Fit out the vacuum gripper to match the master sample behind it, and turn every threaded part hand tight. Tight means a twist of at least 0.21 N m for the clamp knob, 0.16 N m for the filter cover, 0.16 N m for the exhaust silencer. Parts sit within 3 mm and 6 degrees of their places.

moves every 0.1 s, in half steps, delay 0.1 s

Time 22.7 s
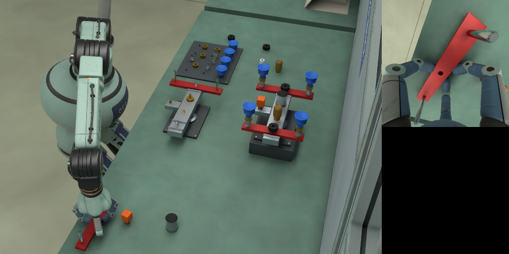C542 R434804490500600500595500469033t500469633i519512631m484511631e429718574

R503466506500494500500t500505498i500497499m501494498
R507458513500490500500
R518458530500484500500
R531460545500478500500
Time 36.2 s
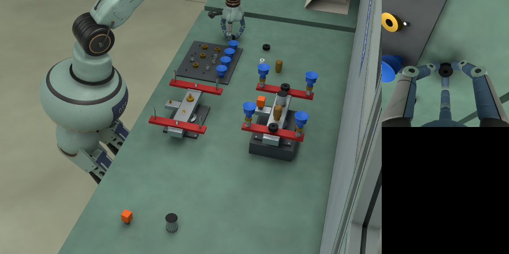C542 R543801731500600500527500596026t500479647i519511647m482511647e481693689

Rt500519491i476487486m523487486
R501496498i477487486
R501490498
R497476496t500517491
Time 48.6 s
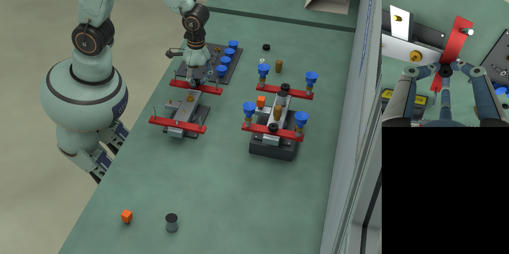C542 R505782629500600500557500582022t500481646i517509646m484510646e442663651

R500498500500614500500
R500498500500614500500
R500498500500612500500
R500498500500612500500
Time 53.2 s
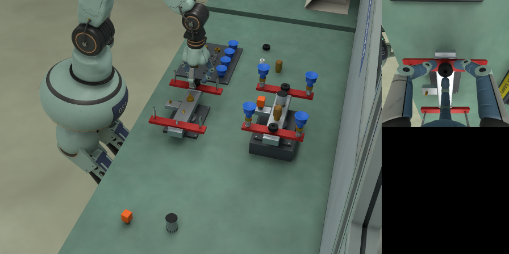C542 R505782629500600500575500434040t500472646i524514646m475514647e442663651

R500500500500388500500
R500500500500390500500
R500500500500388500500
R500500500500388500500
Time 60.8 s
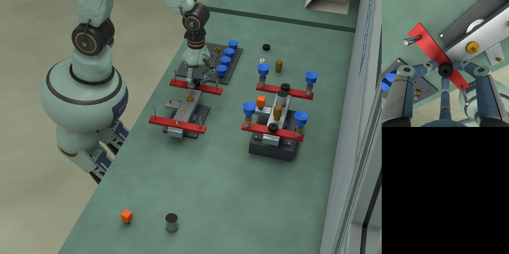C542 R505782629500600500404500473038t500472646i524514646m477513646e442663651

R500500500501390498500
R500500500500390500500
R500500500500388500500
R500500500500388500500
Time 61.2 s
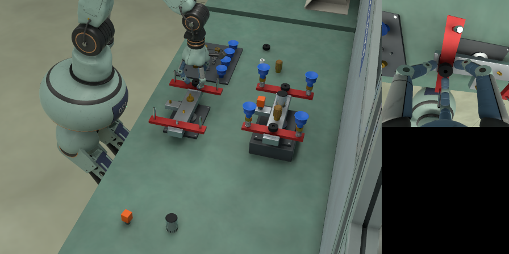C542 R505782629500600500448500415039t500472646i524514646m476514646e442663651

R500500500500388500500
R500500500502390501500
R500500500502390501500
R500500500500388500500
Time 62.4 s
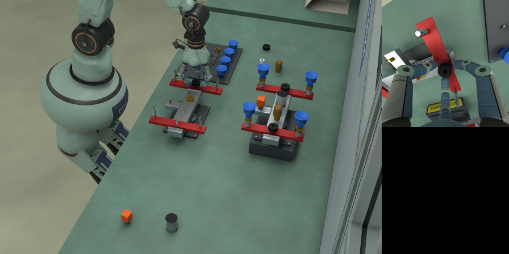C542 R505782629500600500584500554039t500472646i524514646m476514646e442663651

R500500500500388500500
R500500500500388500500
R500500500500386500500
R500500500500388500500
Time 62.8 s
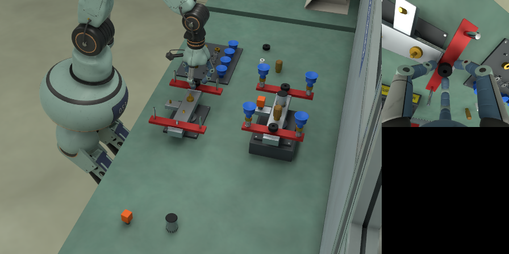C542 R505782629500600500514500599039t500472646i524514646m476514646e442663651

R500500500500388500500
R500500500500386500500
R500500500500388500500
R500500500500396500500
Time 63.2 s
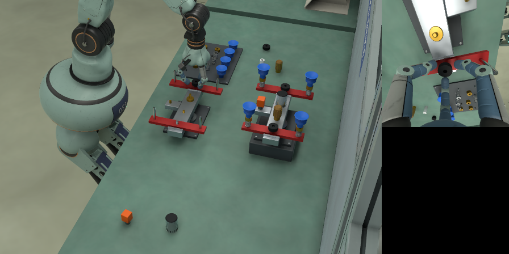C542 R505782629499600500434500575039t500472646i524514646m476514646e442663651

R500500500500436500500
hold
hold
R500500500500500500500
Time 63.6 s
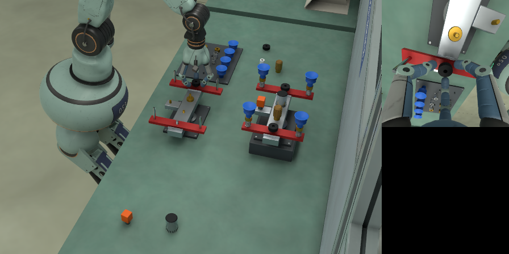C542 R505782629499600500415499553039t500472646i524514646m476514646e442663651

hold
Rt500504500i496497500m504498500
hold
R500500500500502500500t500504500
Rt500504500i496498500m504498500
R500500500500502500500t500504500i496498500m504498500
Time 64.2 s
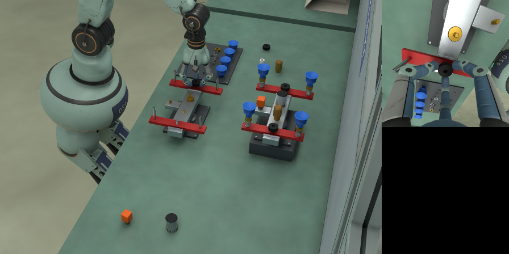C542 R505782629499600500416499554030t500477646i520511646m480511646e442663651

R500500500500504500500t500504500i496498500m504498500
R498500499500506500500t500499500i499500500m504498500
R498500499500514500500t500504499i494497498m505497498
R500500500500530500500t500513494i483490491m516491491
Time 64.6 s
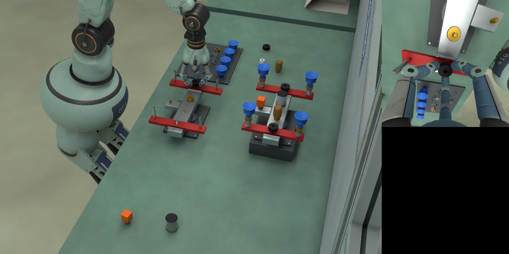C542 R505782629499600500419500559026t500478647i518511647m482510647e442663651

R500500500500564500500t500519491i478487487m521488487
R500500500500598500500m520487487
R500500500500612500500i478488487m521486487
R500500500500612500500t500520490i475487484m523485484
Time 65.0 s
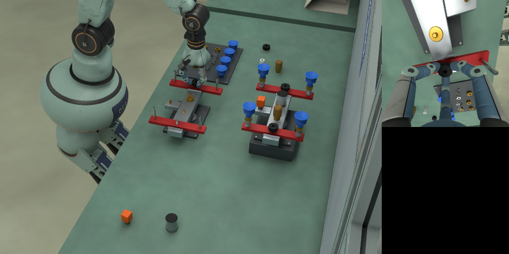C542 R505782629500600500472500596023t500480646i517509646m484510646e442663651

R500500500500612500500t500522489i473486482m526483482
R500500500500614500500t500523487i472485480m527483480
R500498500500616500500m527483481
R500498500500614500500
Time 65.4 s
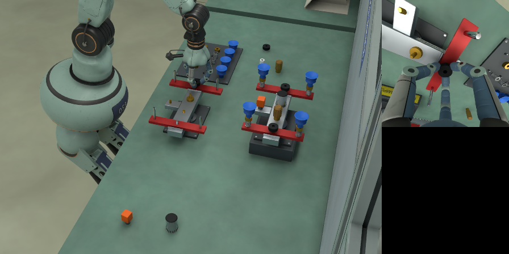C542 R505783629500600500555500583022t500480646i517509646m484510646e442663651

R499500502500614500500
R499500502500614500500
R500498500500616500500
R500498500502614501500
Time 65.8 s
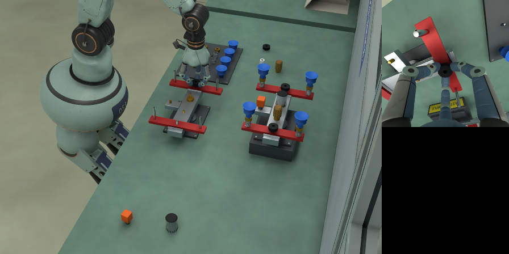C542 R505783629500600500599500511022t500481645i516510646m484510646e442663651

R500498500502614501500
R500498500500614500500
R499500502500614500500
R499500502500614500500t500522488i472485481m527482480
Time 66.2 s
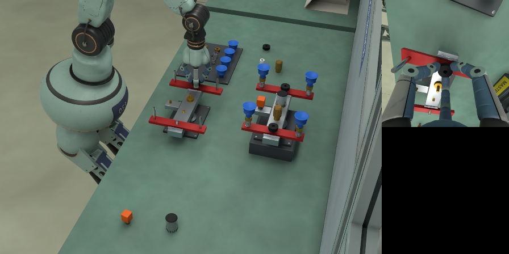C542 R505783629500600500572500431022t500481645i516510646m483510646e442663651

R499498502500614500500
R499498502500614500500
R499500502500614500500
R499500502500612500500
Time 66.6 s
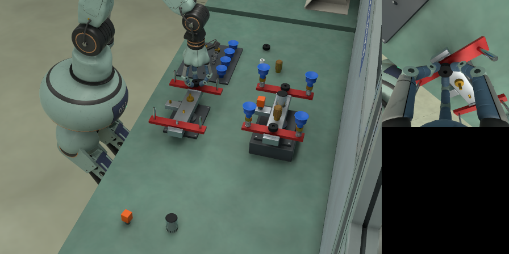C542 R505783629500600500492500400022t500481645i516510646m483510646e442663651

R499500502500612500500
R499500502500616500500
R499500502500616500500
R499500502500614500500
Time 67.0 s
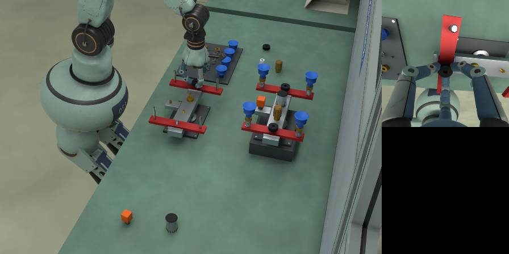C542 R505783629500600500419500441022t500481645i516510646m484510646e442663651

R499500502500616500500
R499500502500606500500
R499500502500566500500
hold
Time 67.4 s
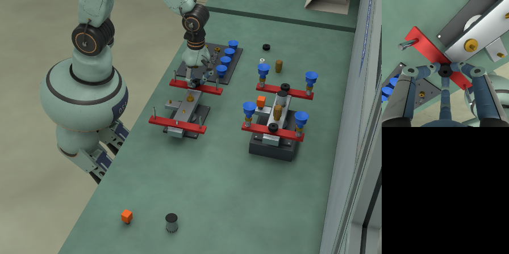C542 R505783629500600500400500509022t500481645i516510646m484510646e442663651

R499498502500504500500
hold
hold
R499500502500498500500t500517492i479488487m521485487
R500498500500496500500t500506498i492495497m508495497
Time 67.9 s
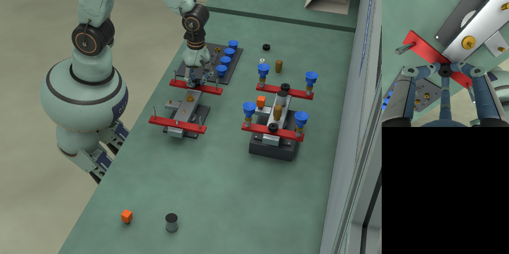C542 R505783629500600500401500511022t500481645i516510646m484510646e442663651

R500498500500494500500t500499500i501500500m499501500
R499500502500490500500t500497500i503502500m498502500
R500500500500472500500t500495499i504502499m496502499
R500500500500450500500t500494500i506503500m494504500
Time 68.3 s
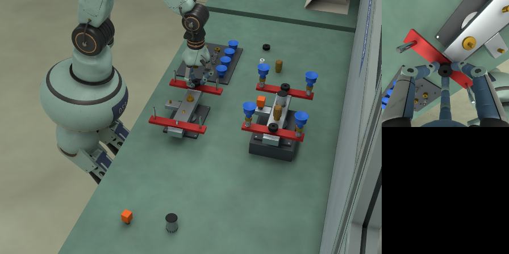C542 R505783629500600500400500504028t500477646i519511646m482511646e442663651

R500500500500422500500t500495500
R500500500500400500500
R500500500500390500500
R500500500500386500500m499500500
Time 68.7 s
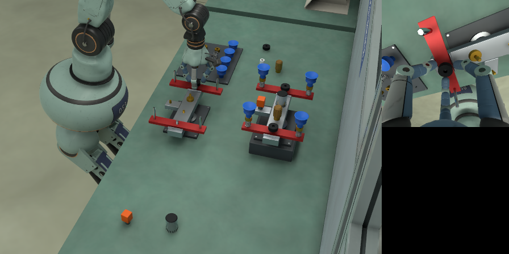C542 R505783629500600500412500453039t500472646i524513646m476514646e442663651

R500500500500388500500
R500500500500388500500
R500500500500388500500
R500500500502388501500
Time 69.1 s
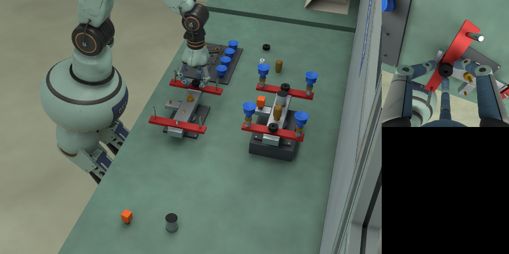C542 R505783629500600500489500401040t500472646i524514646m476514646e442663651

R500500500502388501500
R501502498500386500500
R500502500500386500500
R500500500500388500500
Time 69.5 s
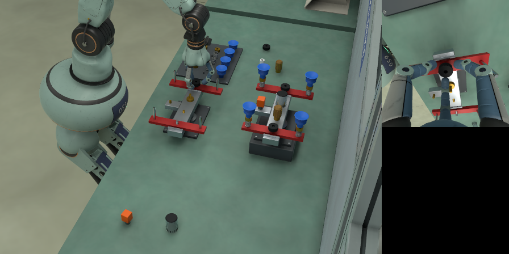C542 R505783629500600500560500420040t500472646i524514646m476514646e442663651

R500498500500388500500
R500498500500388500500
R500500500500388500500
R500500500500388500500
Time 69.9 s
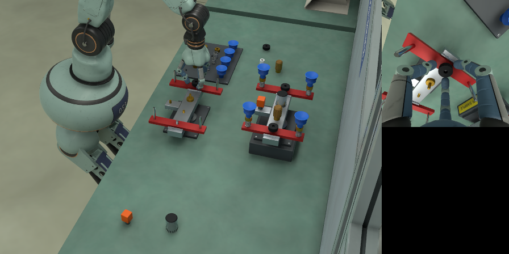C542 R505783629500600500600500504040t500472646i524514646m476514646e442663651

R500500500500388500500
R502500501500388500500
R500500500500386500500
R500500500500386500500
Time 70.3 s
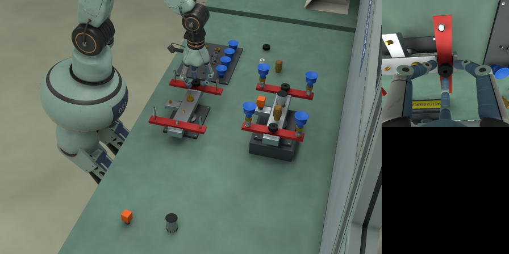C542 R505783629500600500571500571040t500472646i524514646m476514646e442663651

R500500500500388500500
R500500500500388500500
R500500500500388500500
R500500500500388500500
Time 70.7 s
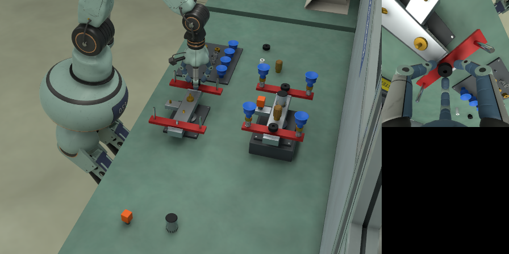C542 R505783629499600500481500598040t500472646i524514646m476514646e442663651

R500500500500388500500
R500500500500396500500
R500500500501436498500
hold
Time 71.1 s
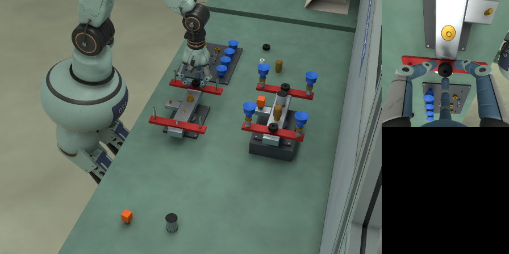C542 R505783629499600500417500556040t500472646i524514646m476514646e442663651

R500500500500498500500
hold
Rt500503500i496498500m504498500
hold
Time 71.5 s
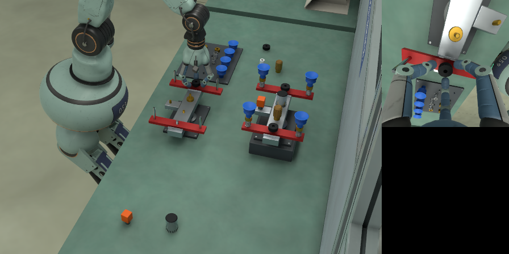C542 R505783629500600500415500553039t500472646i524513646m476514646e442663651

Rt500503500
R500500500500502500500t500503500i496498500m504498500
Rt500503500i496498500m504498500
R500500500500504500500t500503500i496498500
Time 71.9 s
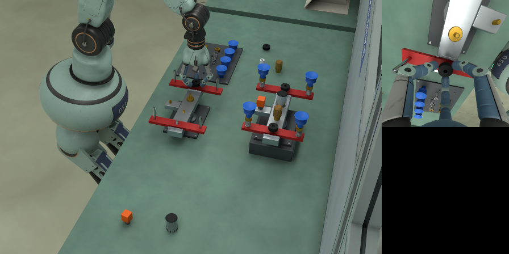C542 R505783629500600500416500554029t500476646i519511647m481511646e442663651

R500502500500506500500t500503501i500500501m504498500
R500502500500514500500t500503501i501500500m501499500
R500500500500530500500t500499500i498499499
R500500500500564500500t500508496i486492493m511493494
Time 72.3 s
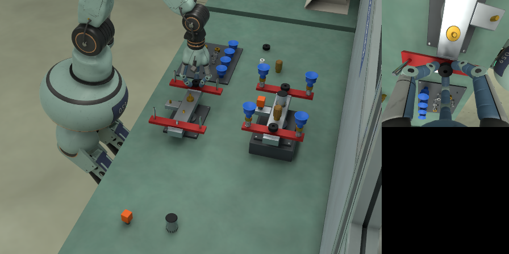C542 R505783629500600500421500561027t500478647i520511647m482511647e442663651

R500500500500598500500t500517491i475486485m522487486
R500500500500612500500t500524487i469484479m529483479
R500500500500616500500m528483481
R500498500500616500500t500522488i471485480m527483481
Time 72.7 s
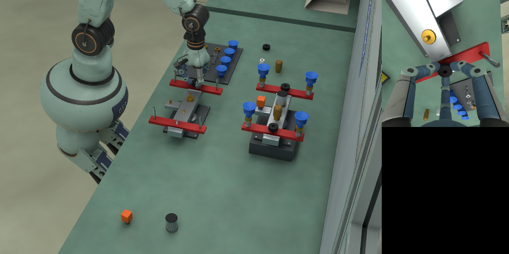C542 R505783629500600500494500600022t500480645i517509646m484510645e442663651

R500498500499614502500
R500498500500616500500
R500498500500618500500
R498498499500616500500
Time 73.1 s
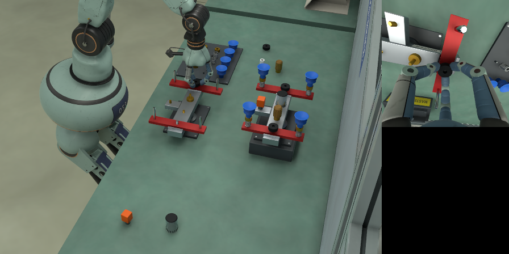C542 R505783629500600500573500568022t500480645i517509646m484510645e443663651

R500500500500614500500
R500498500500616500500
R498498499500616500500
R497498501500614500500
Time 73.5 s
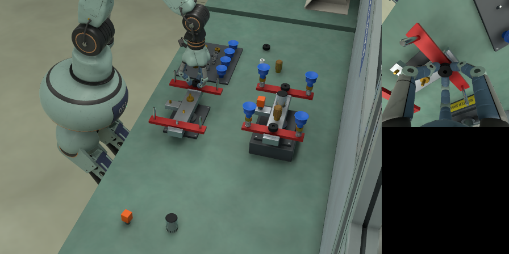C542 R505783629500600500599500487022t500480645i517509646m484510645e443663651

R499498502500616500500
R499498502500616500500
R499498502500616500500
R499498502500616500500
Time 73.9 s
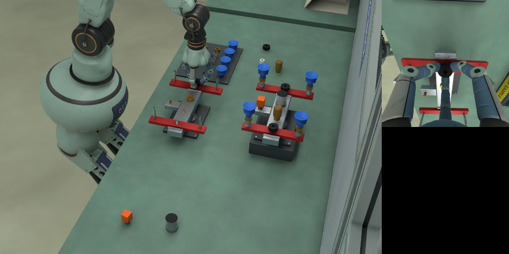C542 R505783629500600500561500421022t500480645i517509646m484510646e443663651

R499498502500616500500
R499498502501614498500
R499498502501612498500
R499498502500596500500i470487481m526481481
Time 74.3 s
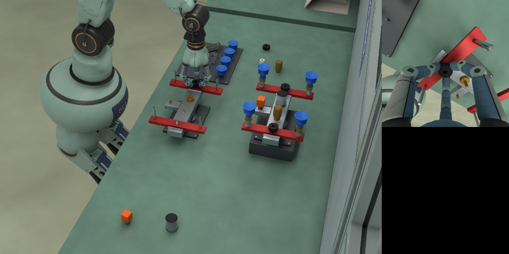C542 R505783629500600500478500402022t500480645i518508646m485512645e443663651

R502498501500572500500
R502498501500548500500i466492481m521476482
R500498500500530500500i466495481m520473482
R499498502500516500500i465497481m518471481
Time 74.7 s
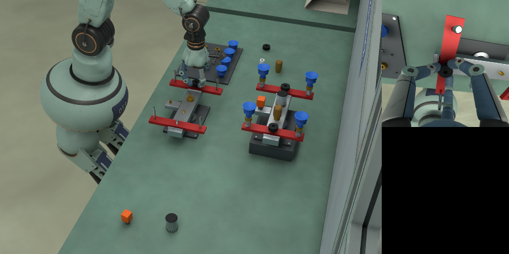C542 R505783629500600500434500425022t500481645i519502645m489516645e443663651

Ri465498481m518470481
Ri465499481m518469481
hold
R499498502500502500500t501521489i464500481m517468481
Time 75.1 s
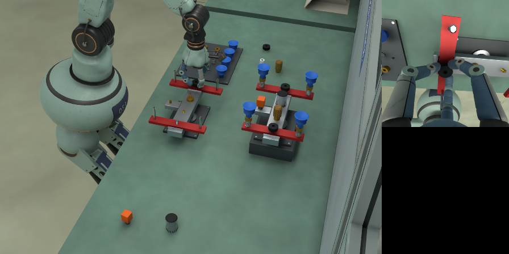C542 R505783629500600500432500427022t500481645i519504646m488516645e443663651

R499498502500512500500t501521489m517467480
R499498502500524500500
R499498502500528500500
R500500504500526500500t501522488i469493481m517467479
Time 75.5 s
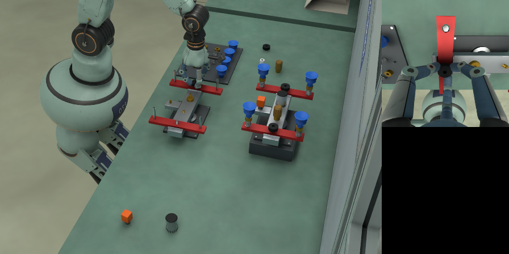C542 R505783628501600500423500436022t500480645i515510646m487515645e442663651

R500500504500518500500
hold
Rt501522488i469494482m517466479
hold
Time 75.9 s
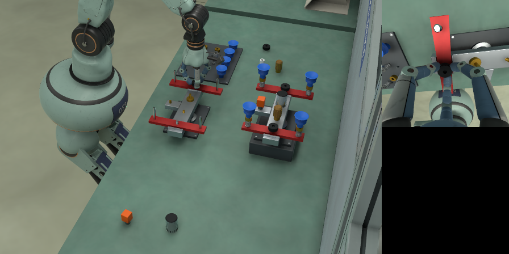C542 R505783629501600500419500441022t500480645i516510646m483508646e442663651

R501500503500504500500t501522488i468493481m521473480
R501498503500514500500
R501498503502526501500t501522488i468492480m523476480
R499500502502530501500
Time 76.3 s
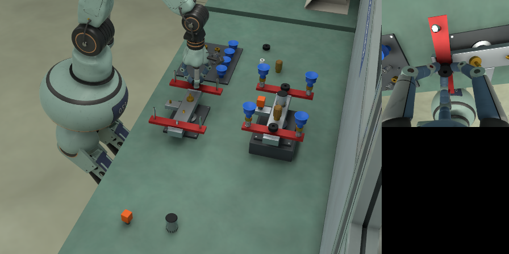C542 R505783629500600500414500449022t500480645i516510646m482507646e442663651

R499500502500528500500
R501498503500518500500
R502500501500508500500
R498500499t501520489i466492479m525489484
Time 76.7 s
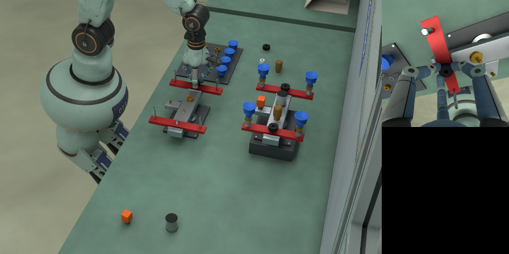C542 R505783629500600500409500459021t500483644i517511646m483492641e443663651

Rt501516491i468487479m519508494
R488500505502506501500i472486480m519508493
R488500505501522503500
R488500505501542503500
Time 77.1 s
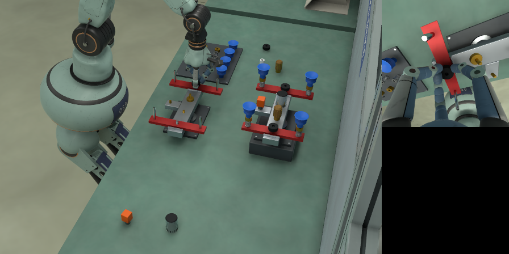C542 R506783628501600500406501467017t500485643i515511646m490488637e443664651

R489500503499554502500
R489500503499560502500
R489500503502546501500
R489502503502532501500i466493480m519505492
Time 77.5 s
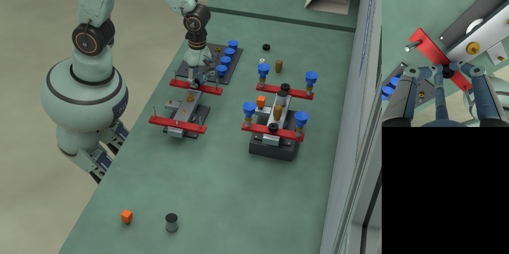C542 R506783628501600500400501502015t500486643i518506646m491489637e443664651

R489502503499516502500
Rt500514492i465496480m519503491
hold
Rt500515491i468493480m518506493
Rt500511494i477491487m513501495
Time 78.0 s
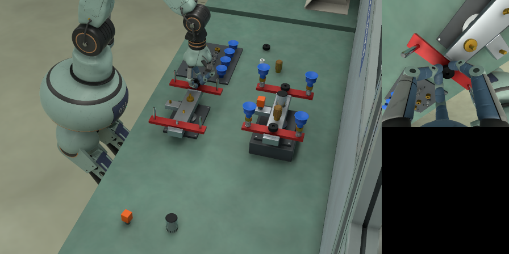C542 R506783628501600500401501511015t500486643i517505646m491489637e443663651

Rt500504498i491498497m505501499
R489502508501498503500t500499500i501501500m499501500
R490502506501496503500t500497500i502503500m497502501
R493502505501490503500t500496500i503504500m496504501
R494502503499472502500t500491501i505507500m488513506
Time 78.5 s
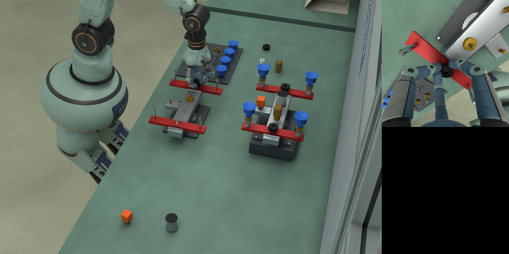C542 R505783629500600500400500509022t500481644i521505646m489488636e443663651

R496502503500452500500t500490502i505508500m486522509
R497502501500426500500i503507500m483526511
R498500499500406500500t500497501i500504500m485523508
R500500500500398500500m497511503
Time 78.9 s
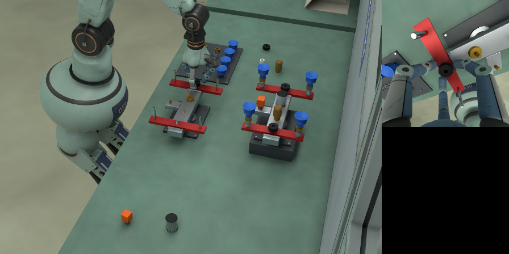C542 R505783629500600500406500466040t500471646i525514646m474510646e442663651

R500500500500394500500i499500500m503502500
R498500499500396500500m506498499
R500500500500398500500m504497499
R500500500500398500500
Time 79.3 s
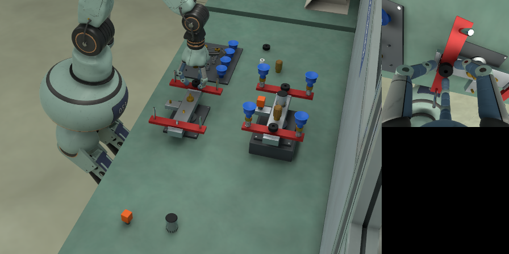C542 R505783629500600500459500409041t500471646i524514646m474515647e442663651

R500500500500396500500
R500500500500398500500
R500500500500398500500
R500500500500398500500
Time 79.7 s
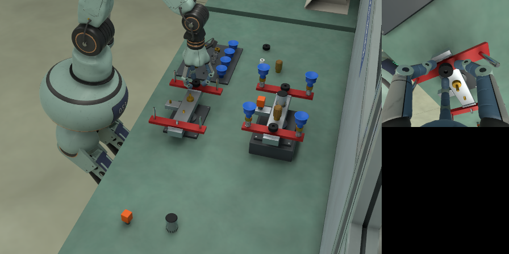C542 R505783629500600500545500411040t500471646i524514646m475514647e442663651

R501500498500406500500
R501500498500442500500
R500500500500480500500
hold
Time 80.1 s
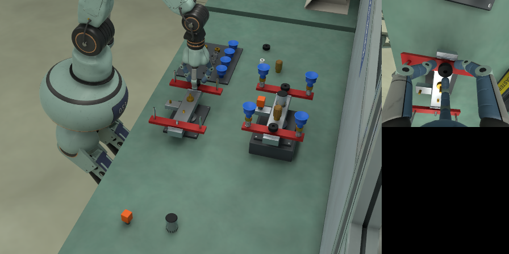C542 R505783629501600500580500440040t500471646i524514646m475514647e442663651

hold
hold
hold
R500502500
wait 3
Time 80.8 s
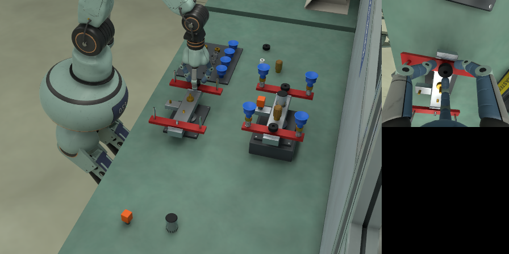C542 R505783629500600500580500440040t500471646i524514646m475514647e442663651

Rt500504500i496498500m504498500
hold
R500500500500502500500t500504500i496498500m504498500
Rt500504500i496497500m504497500
R500500500500504500500t500504500m504497500
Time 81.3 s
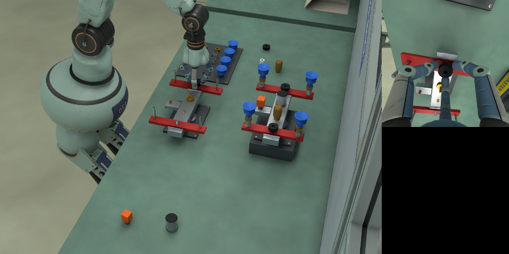C542 R505783629500600500579500439031t500476646i520512646m480512647e442663651

R500500500500506500500t500504500i496497500m504497500
R500500500500514500500t500504500i499499500m500500499
R500502500500522500500t500504499i494497498m507496497
R500502500500520500500t500513494i482491490m518489490
